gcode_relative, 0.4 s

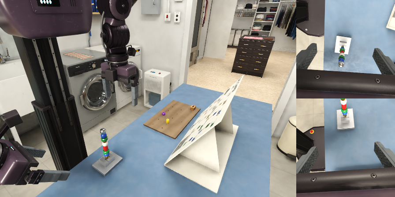R 326 -224 161, 0 67 -74, 100 0 0, 110. L 325 43 242, 0 0 -100, 100 8 0, 110. Base. Camera 704 -319 510, -52 72 -47, 81 58 0

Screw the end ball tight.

T2 G91 G1 X0.8 Y4.1 Z1.6
